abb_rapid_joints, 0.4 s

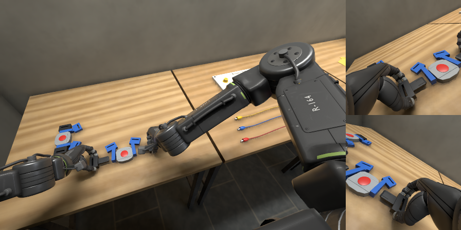R joints 95 30 -126 122 29 -61 122, 459 -45 821, 2 21 -98, 100 0 2, 36, tips 13 16 104, 20 64 105, 5 64 105, -8 36 47, -18 35 43. L joints 85 60 -118 126 24 -45 104, 457 158 819, 1 -32 -95, -100 -1 -1, 36, tips 13 -14 104, 20 -63 105, 6 -63 105, -8 -36 47, -18 -35 43. Torso joints 677. Base. Camera 129 -22 1346, 64 -20 -74, -29 -96 0
T_ROB_R: MoveAbsJ [94.8,30.2,-125.6,121.8,28.7,-60.7,121.9], vmax, fine, tool0;
T_ROB_R: g_MoveTo 35.5;
T_ROB_R: Set_thumb [12.6,15.7,104.5];
T_ROB_R: Set_index [19.6,63.7,105.2];
T_ROB_R: Set_middle [5.2,63.9,105.0];
T_ROB_R: Set_ring [-8.2,35.9,46.7];
T_ROB_R: Set_little [-18.3,35.2,42.5];
T_ROB_L: MoveAbsJ [85.5,60.2,-117.8,125.7,23.9,-45.1,103.6], vmax, fine, tool0;
T_ROB_L: g_MoveTo 36.3;
T_ROB_L: Set_thumb [12.7,-13.8,104.4];
T_ROB_L: Set_index [19.8,-62.6,105.2];
T_ROB_L: Set_middle [5.8,-62.7,105.0];
T_ROB_L: Set_ring [-8.4,-36.2,47.1];
T_ROB_L: Set_little [-18.0,-34.7,42.7];
Set_torso [677.4];
Set_base [0.0,0.0,0.0];

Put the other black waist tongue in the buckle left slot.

T_ROB_R: MoveAbsJ [94.4,30.1,-125.7,121.4,28.4,-60.5,122.0], vmax, fine, tool0;
T_ROB_R: g_MoveTo 21.0;
T_ROB_R: Set_thumb [15.6,50.6,91.5];
T_ROB_R: Set_index [17.9,44.7,100.2];
T_ROB_R: Set_middle [4.7,46.1,98.2];
T_ROB_R: Set_ring [-8.3,36.1,46.5];
T_ROB_R: Set_little [-18.1,35.2,42.5];
T_ROB_L: MoveAbsJ [85.3,59.9,-117.7,125.6,23.8,-45.3,103.8], vmax, fine, tool0;
T_ROB_L: g_MoveTo 20.9;
T_ROB_L: Set_thumb [15.2,-39.9,97.4];
T_ROB_L: Set_index [18.3,-49.0,102.0];
T_ROB_L: Set_middle [5.2,-49.8,101.0];
T_ROB_L: Set_ring [-8.9,-35.8,46.7];
T_ROB_L: Set_little [-17.6,-34.3,43.0];
Set_base [0.1,0.1,0.0];
